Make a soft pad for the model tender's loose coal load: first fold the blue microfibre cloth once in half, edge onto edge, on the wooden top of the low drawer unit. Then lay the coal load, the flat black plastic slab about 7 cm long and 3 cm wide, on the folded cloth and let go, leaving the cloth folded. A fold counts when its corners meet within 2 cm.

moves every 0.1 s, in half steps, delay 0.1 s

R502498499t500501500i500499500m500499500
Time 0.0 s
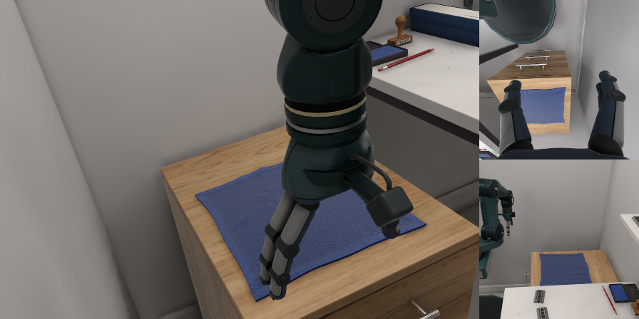C530 R514569328500600500408500460106t500437622i510562623m490562623e564484335

R504498516t500509500i500491500m500491500
R506496543500504500500t500512500i500488500m500488500
R508496570503520501500t500511500i500489500m500489500
R508496591505540502500t500509499i500490499m500490499
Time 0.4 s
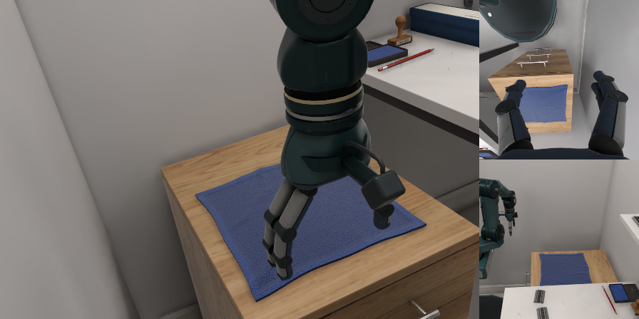C530 R515569336500600500406500466090t500447623i510551624m490551624e565484337

R507496596506556504500t500507499i500490499m500490499
R509498591507566506500t500506500i500489500m500489500
R509498584507570508500t500506500i500488500m500488500
R508498581508570510500t500506500i500488500m500488500
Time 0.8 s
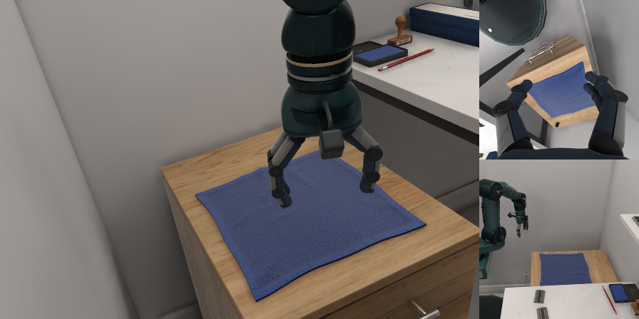C530 R516568357497600505401497513071t500455622i510540623m490540623e567484341

R508500576508570510500t500507500i500488500m500488500
R509500574508570510500t500508500i500495500m500495500
R507500574506570510500t500509500i500495500m500495500
R507500572505570513500t500509500i500496500m500496500
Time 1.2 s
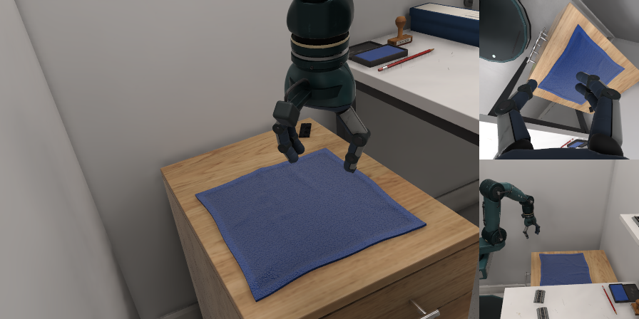C530 R517569374495599512422488562053t500463622i510530623m490530623e565484344

R509500572506570515500t500509500
R509500572506568515500t500504499i500495499m500495499
R507500574505568518500t500514497i500488498m500488498
R508500576505568518500t500504499i500497499m500497499
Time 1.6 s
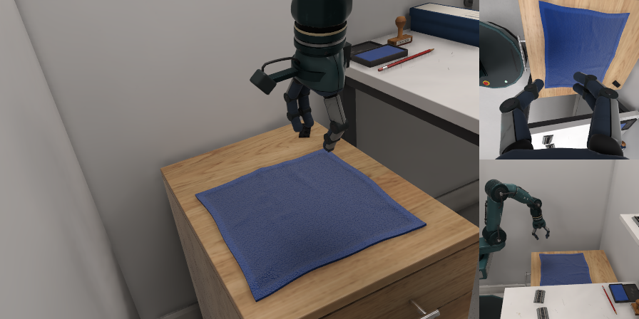C530 R518569391491598519466480592038t500472622i510524623m490524623e563485349

R508500576505568518500t500500501i500503501m500503501
R507502579503568520500i500506501m500506501
R508502583502568523500
R510502586503568525500
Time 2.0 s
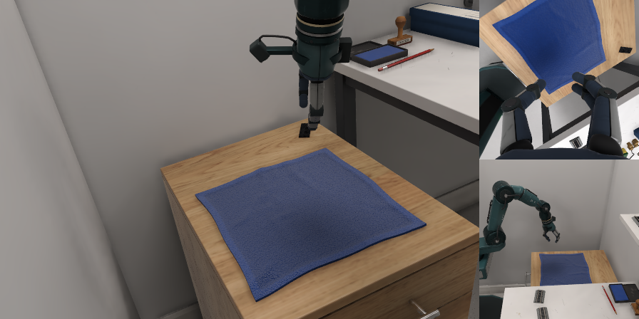C530 R520570409489596525520477595039t500473622i510526623m490526623e560487356

R510502593503568525500
R509502600503566525500
R510502608504562526500
R511504616504554526500
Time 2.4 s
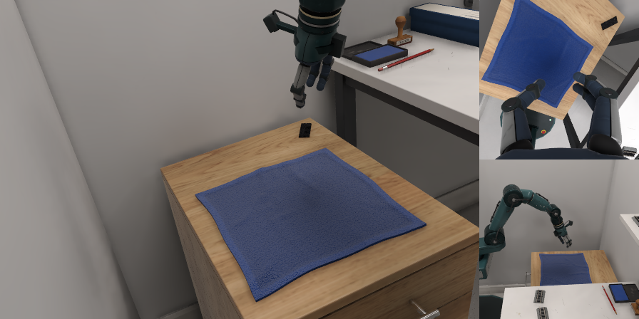C530 R521570431486593533567484573040t500473623i510526623m490526623e557492368

R512504620505540519500
R511504622507522512500
R509504612505510509500
R507504596
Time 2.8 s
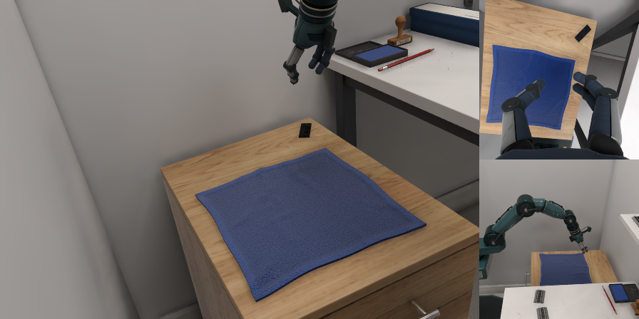C530 R524572457483591539582491557040t500473623i510526623m490526623e557505385

R506502575504498500500
R505502556
R504500533
hold
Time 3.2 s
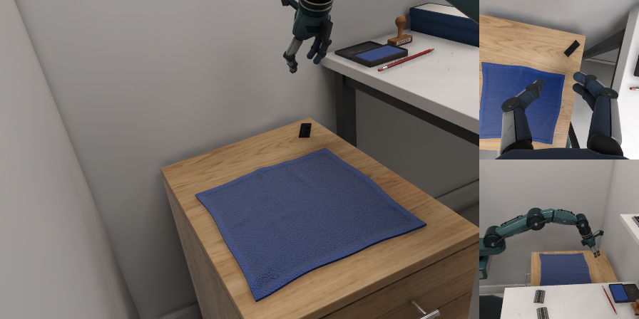C530 R524573470483590540582490557040t500473623i510526623m490526623e557518395

hold
hold
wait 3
R504496499
R505496496
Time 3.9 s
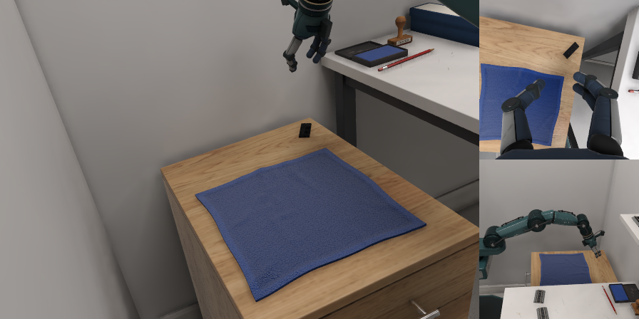C530 R524573471483590540581490557040t500473623i510526623m490526623e557518395

hold
hold
R502500499
hold
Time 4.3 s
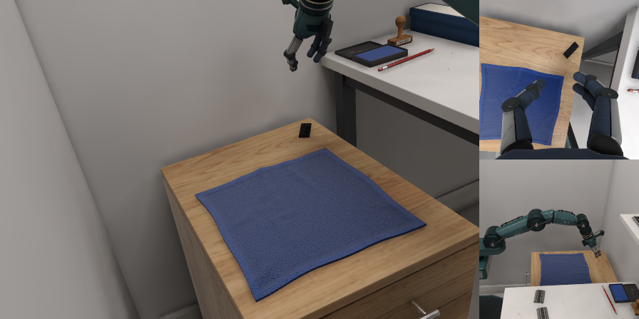C530 R524572470483590540581490557040t500473623i510526623m490526623e557518394

R504506499e501510502
R504516499e501520502
R502526499e501532502
R501536497e498538501
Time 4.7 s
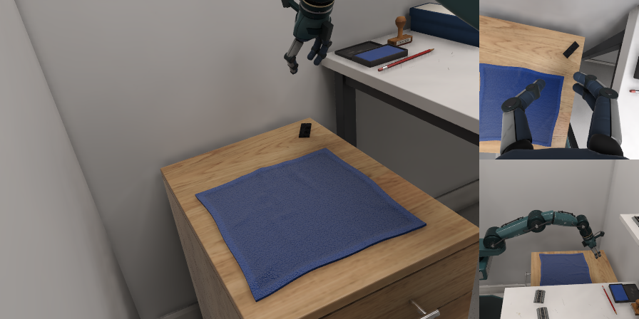C530 R525575470483590540581490557040t500473623i510526623m490526623e558522395

R503546497e498542501
R501548497e498544501
R504542499e501544502
R504538499e501544502
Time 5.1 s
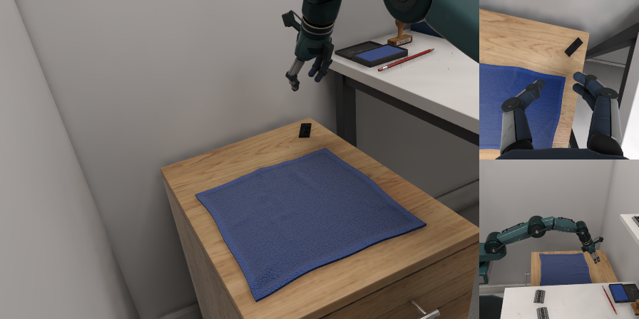C530 R524585470483590540581490557040t500473623i510526623m490526623e558531395

R504538499e500544500
R501538497e498544501
R501540497e498546501
R502540499e501546502
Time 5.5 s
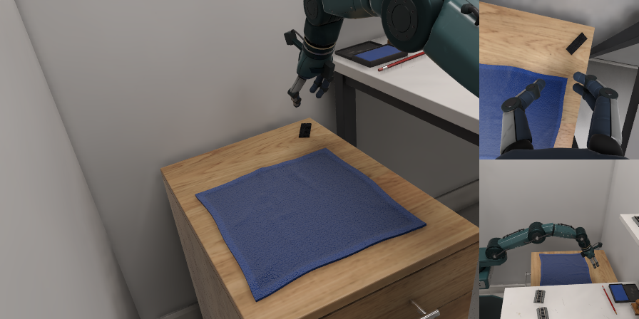C530 R524594470483590540581490557040t500473623i510526623m490526623e557540395

R502540499e501544502
R504536499e500542500
R501538497e498544501
R501540497e498544501
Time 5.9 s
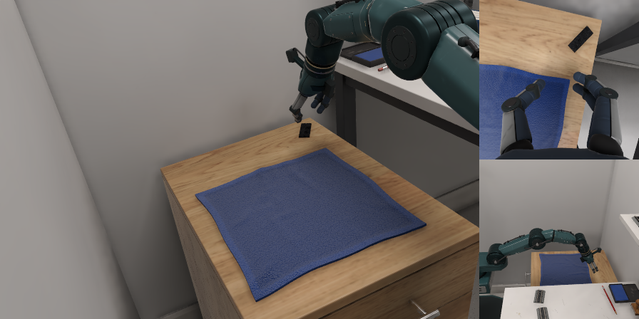C530 R525603470483590540581490557040t500473623i510526623m490526623e558549395

R504540499e500544500
R504540499e501544502
R502540499e501544502
R502536499e498542501
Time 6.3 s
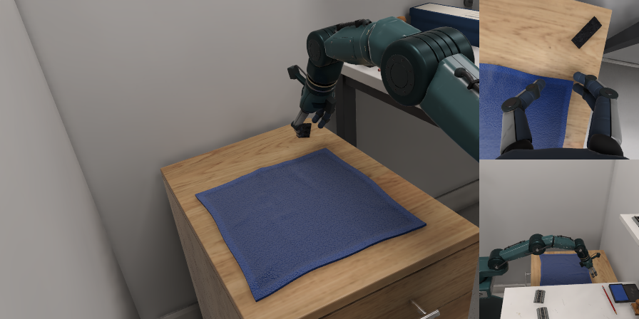C530 R525613470483590540581490557040t500473623i510526623m490526623e558558395

R501530497e498540501
R501522497e500538500
R504510499e501524502
hold
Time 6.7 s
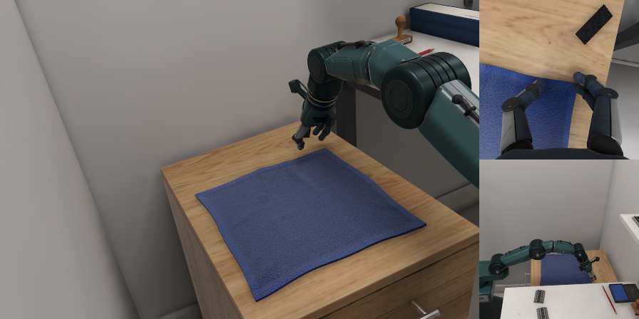C530 R525619470483590540581490557040t500473623i510526623m490526623e558565394

hold
hold
hold
hold
R501502497
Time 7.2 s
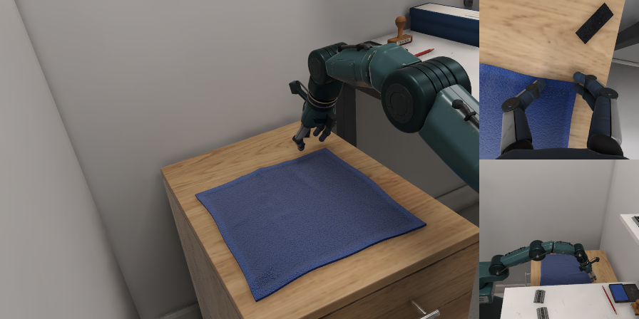C530 R525619470483590540581490557040t500473623i510526623m490526623e558565395

R503506497498500501500
R502508495
R502508495
R502506495497500499500
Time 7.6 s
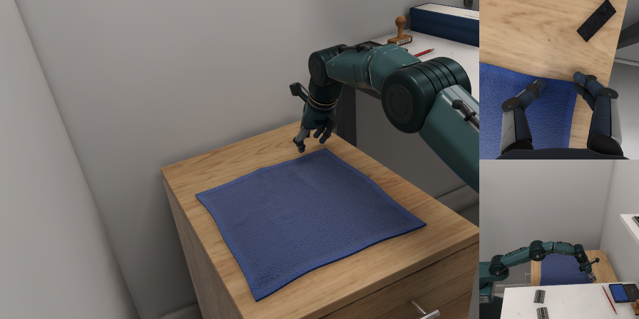C530 R525620470483590540581491557040t500473623i510526623m490526623e558565394

R502506495
R502508495
R502506495498500501500
R503506497
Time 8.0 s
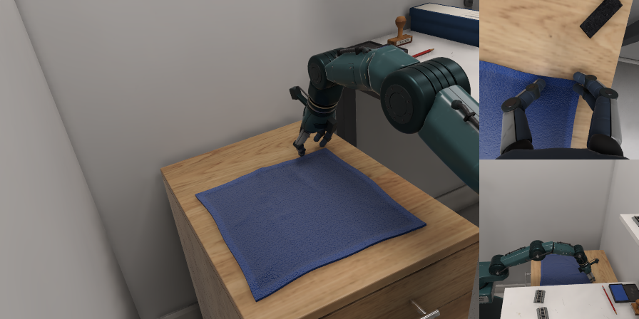C530 R525622469483591538581491557040t500473623i510526623m490526623e558565395

R505508496
R502508495499500498500
R501508497
R502510499
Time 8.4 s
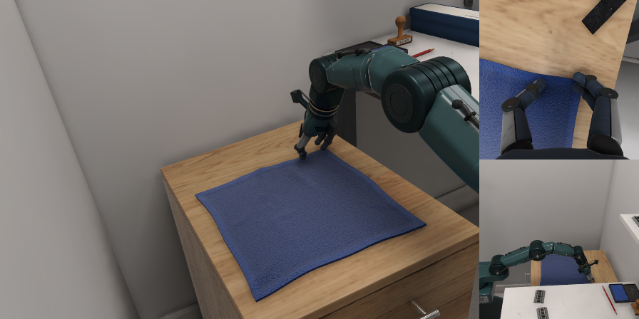C530 R525624468484591537581491557040t500473623i510526623m490526623e557565395

R504510499
R504512499
R502500499500500500500
Rt500499500
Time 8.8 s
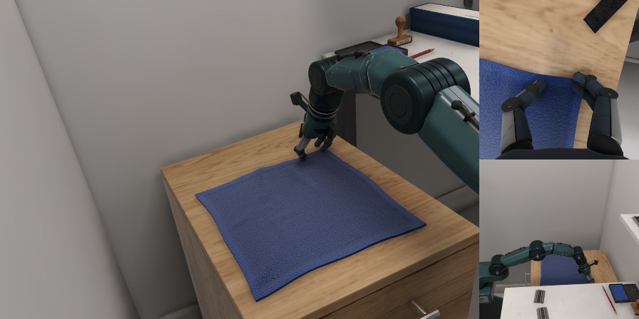C530 R525625468483591538581491557039t500473622i510526623m490527623e557565395

hold
hold
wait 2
R504504499t500499500
R504506499
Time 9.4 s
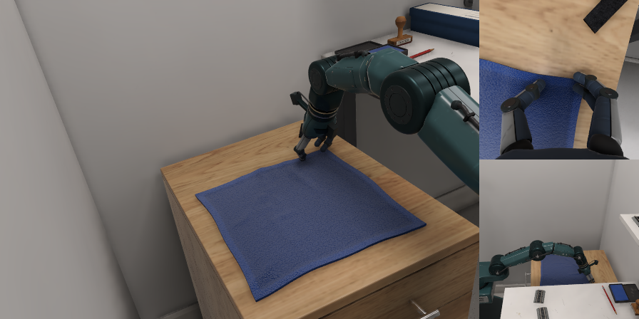C530 R525625468483591538581491557040t500473622i510526623m490527623e557565395

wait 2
Rt500511501m500492501
Rt500517498m500485496
Rt500518497m500485496
R502506499t500518494m500485495
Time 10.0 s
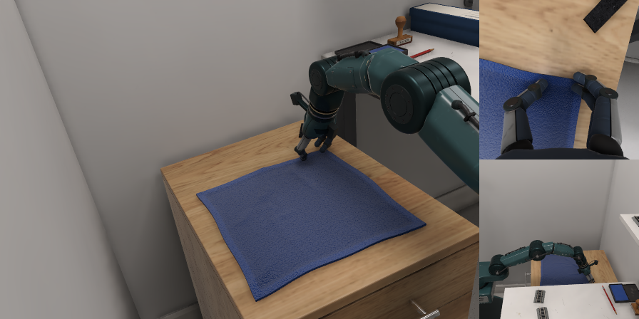C530 R525625468483591538581491557026t500483622i510526623m490519622e557565395

R502504499498502501500t500516494m500486494
Rt500515495m500486494
R502500499500500500500t500512496m500487493
hold
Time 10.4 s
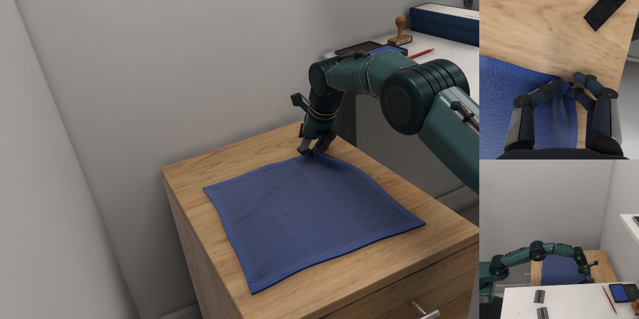C530 R525626468484591537582491557008t500496618i510526623m490510618e557566395

hold
hold
R504486494
R508472486
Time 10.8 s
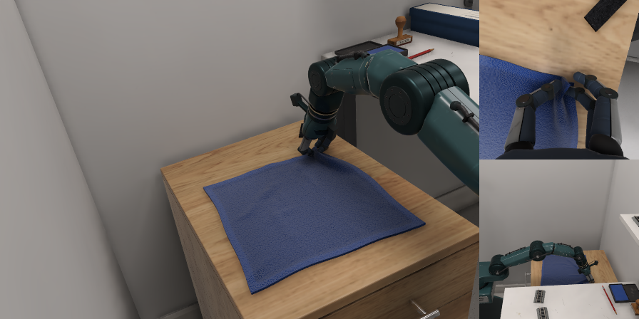C530 R525625468484591537582491557007t500497618i510526623m490511619e557565394

R510456477t500509495
R514446469
R518440457
R522440446
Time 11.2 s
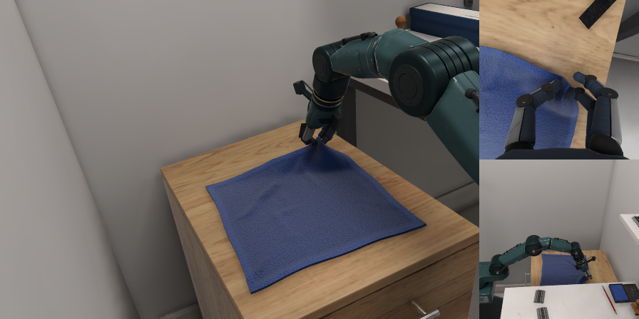C530 R528614461484591538582491557007t500497618i510526623m490511619e560553387

R526446439496502500500
R530456435493502498500
R531470430490502497500
R531482426488502496500
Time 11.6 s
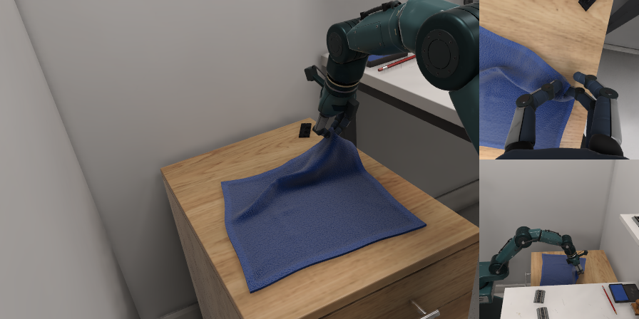C530 R533604447485593534582493556007t500497618i510526623m490511619e564541375

R531494424487502494500
R531504424487502494500
R531516426485502495500
R532526428486500497500
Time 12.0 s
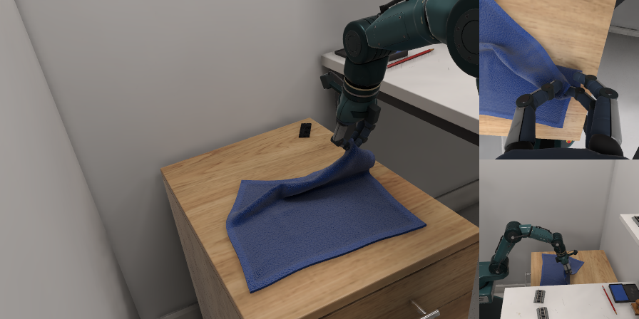C530 R540605430489596526583495556007t500497618i510526623m490511619e568535365

R529536431488500496500
R527544436490502497500
R522546446495502498500
R518542457497500499500
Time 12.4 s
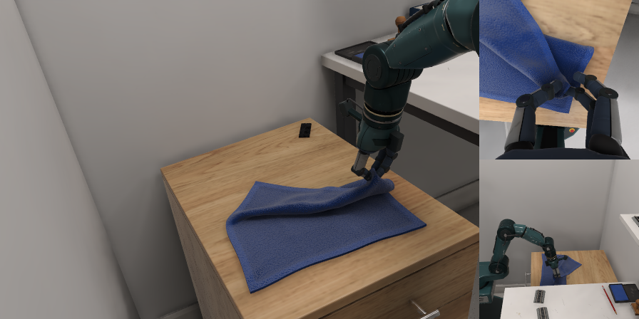C530 R545613418490598520583497555007t500497618i510526623m490511619e570533359

R514536469
R511526479
R506514489
hold
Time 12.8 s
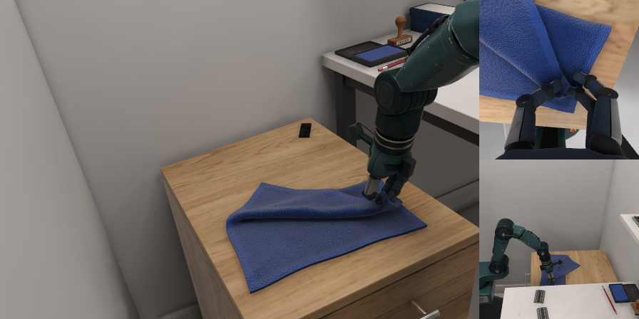C530 R547621411491598519583497556007t500497618i510526623m490511619e571532357

hold
R502498499
Rt500493502i500494500m500510505
Rt500466503i500503500m500522505
Rt500458502i500506500m500528505
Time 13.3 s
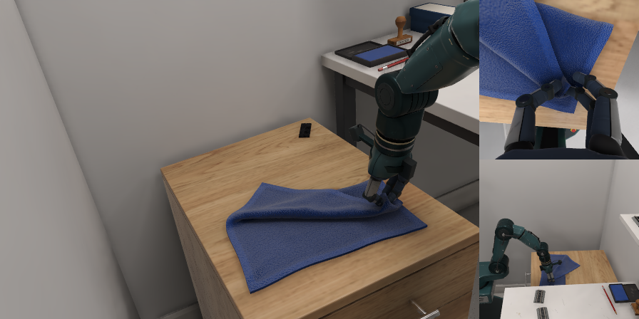C530 R547621411491598519583497556017t500490620i510524623m490517622e571532357

Rt500469501m500520501
Rt500491500m500506500
Rt500504500m500498499
hold
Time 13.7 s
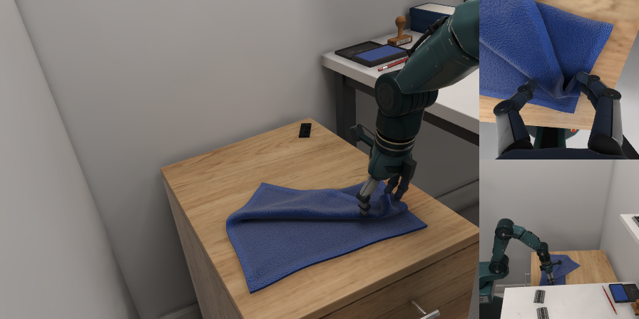C530 R547621411491598519583497556057t500462622i510531623m490535624e571532357

Rt500504500
R502494499
R502472499m500499500
R496446501500498500500
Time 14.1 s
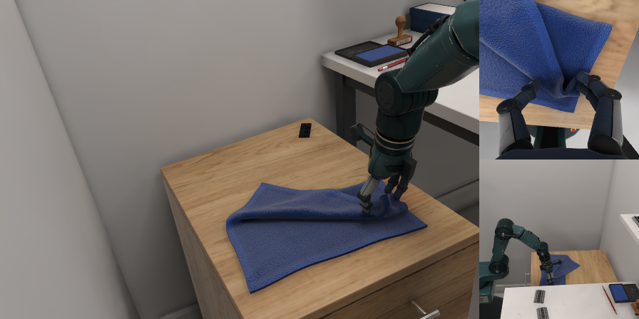C530 R547618411491598519583497556051t500467622i510531623m490532623e571532355

R480428510500490500500
R460424520498476501500
R434448530500456500500
R416480539503442501500
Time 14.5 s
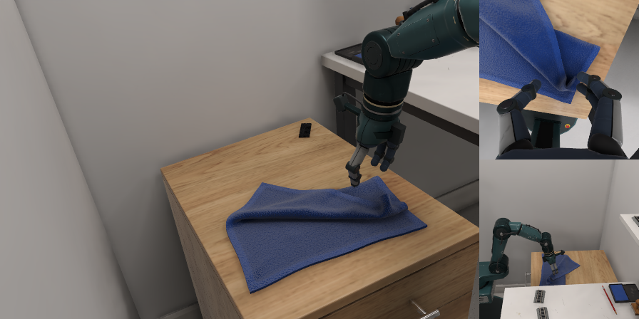C530 R538604415488598517571497570051t500467622i510531623m490532623e570532356

R409502542503442503500
R407514542503448503500
R409524542505456502500
R411530541506464504500
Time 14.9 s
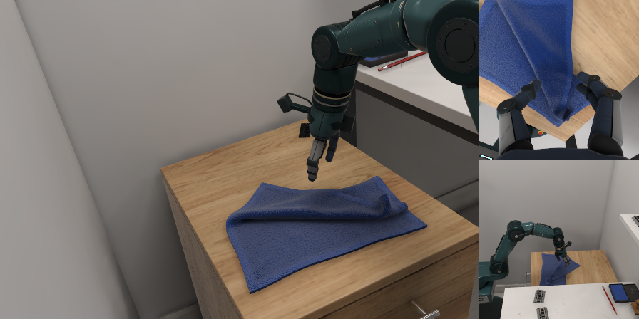C530 R518607425481597512539496592051t500467622i510531623m490532623e559540370

R411536541504474505500
R414542538503482503500
R427542533503490503500
R442540527
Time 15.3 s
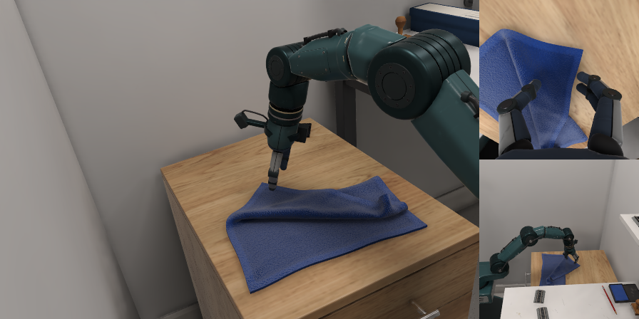C530 R501614432478597511525495597051t500467622i510531623m490532623e549550379

R459534520
R473526513
R487512505
hold
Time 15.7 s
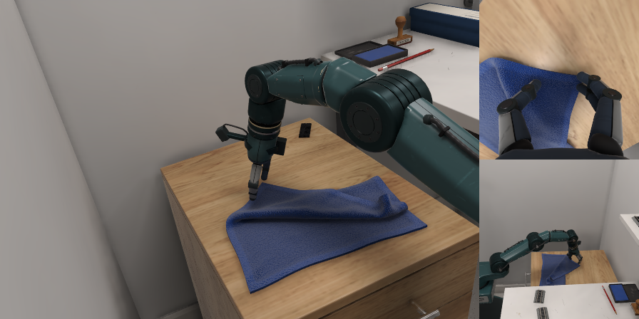C530 R492621436478597511524494597051t500467622i510531623m490532623e541564384

R502498499
hold
R502500499t500504500i500496500m500496500
R503502501t500505500i500495500m500495500
R503506503
R505508502t500503500
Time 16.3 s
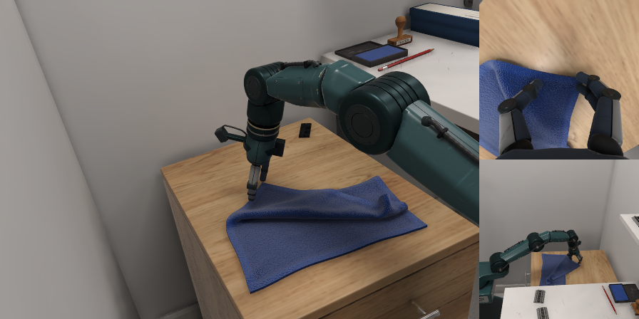C530 R492622436477597512524494597044t500470622i510528623m490529623e541565385

R504506500501502502500t500510499i500492499m500492499
R504506500t500503500i500498500m500498500
R504508500t500499500i500501500m500501500
R502510499t500496501m500503501
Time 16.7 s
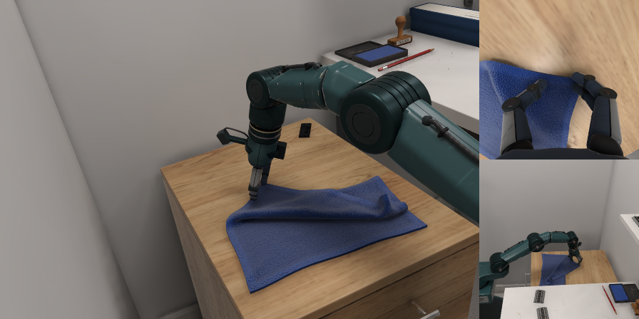C530 R493624437477597512525494597034t500476622i510524623m490524623e542564385

R502508499m500502500
R502508499
R501512497
R502498499
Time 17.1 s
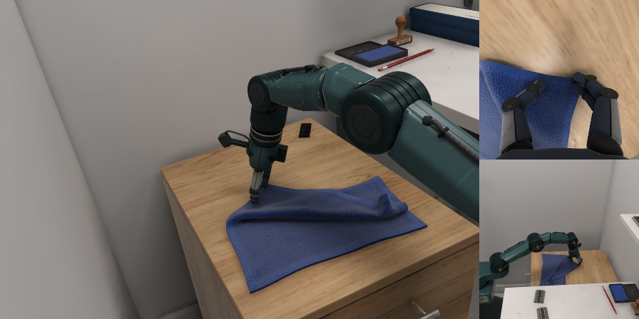C530 R493625437476596512525494597038t500474622i510527623m490526623e542565385

Rt500498500
Rt500497500
Rm500502501
hold
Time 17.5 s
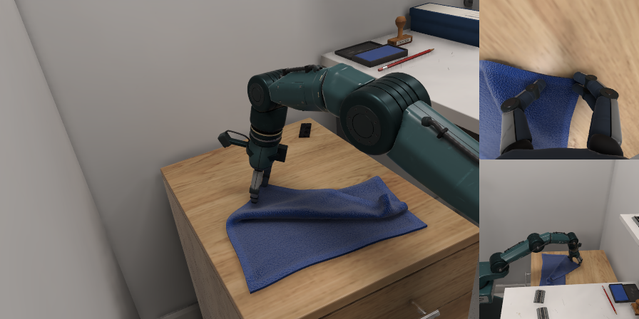C530 R493625437477597512525494597039t500473622i510527623m490526623e542565385

Rt500498501
R501500497
R501504497t500498501
R502506499
Rm500503500
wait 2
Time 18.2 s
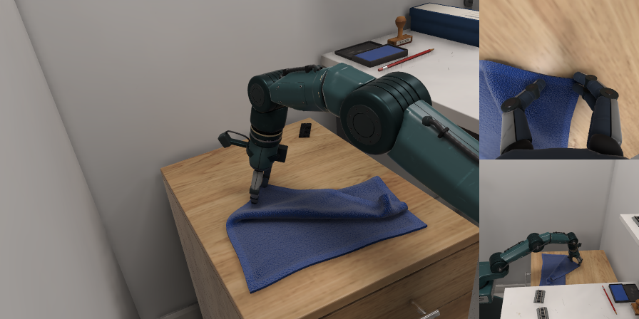C530 R493625437477596512525494597040t500473622i510527623m490526623e542565385

Rt500512501m500492502
Rt500518496m500485496
Rt500519496m500485496
Rt500519494m500485495
R501502497t500516495m500486494
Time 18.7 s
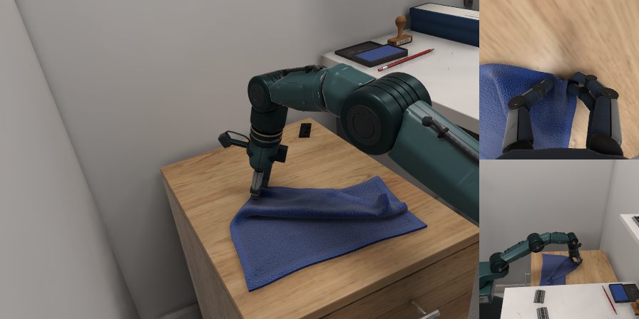C530 R493625437477597512525494597018t500489620i510527623m490515620e542565385

Rt500514495m500486493
Rt500511495m500487493
hold
hold
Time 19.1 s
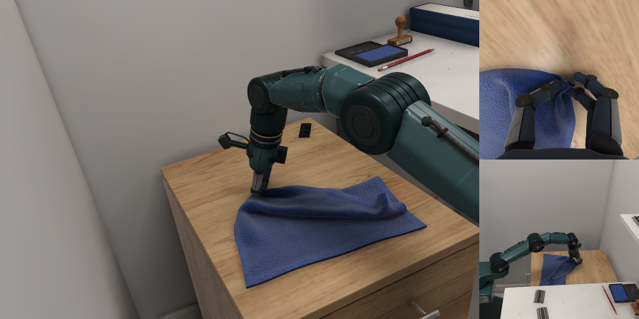C530 R493626437477597512525494597008t500497618i510527623m490511619e541565385

hold
R505488490
R507474480
R507460467500498500500
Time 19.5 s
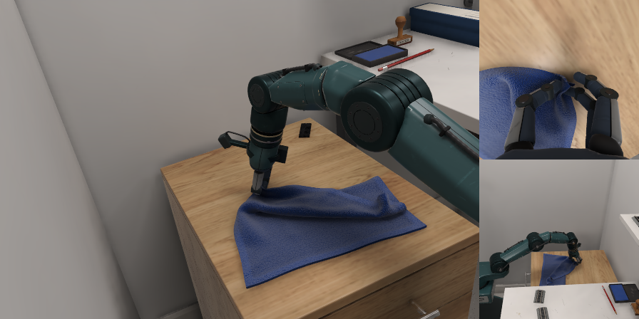C530 R493623435477597512525494597007t500497618i510527623m490511619e542561383

R508454454500494500500
R507452441503484497500
R504454432507472495500
R496464424510458492500
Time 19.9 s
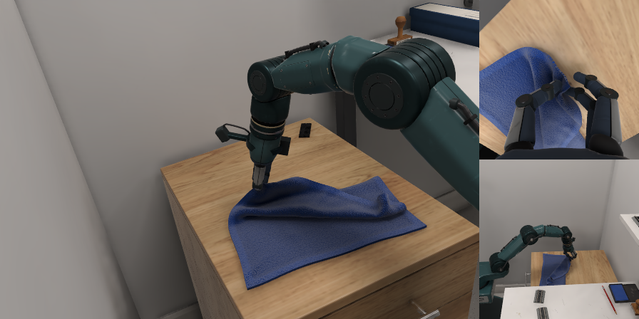C530 R494613423477597512513491599007t500497618i510527623m490511619e546549374

R492474419511448489500
R487486417511444489500
R483498418511444489500m500487493
R479512423508450488500
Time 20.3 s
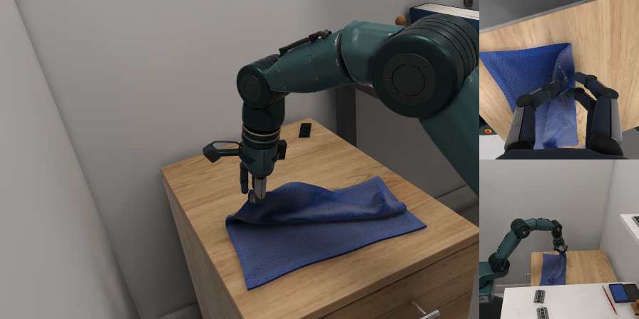C530 R491610405480597512472483594007t500498618i510527623m490511618e546542363

R476522426507460491500
R475530437504474494500
R477534453501488497500m500487493
R483532466499496498500
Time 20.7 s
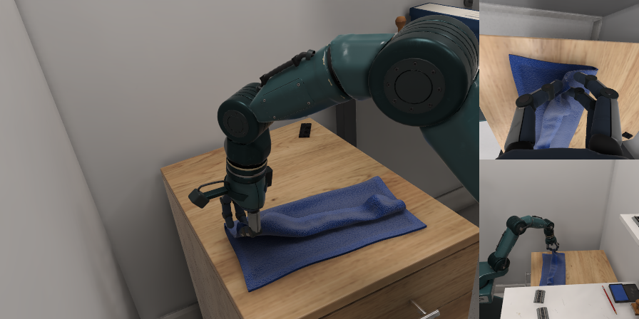C530 R485617391483598511451481585007t500498618i510527623m490511618e542541357

R488524479
R494512490
R499502496
hold
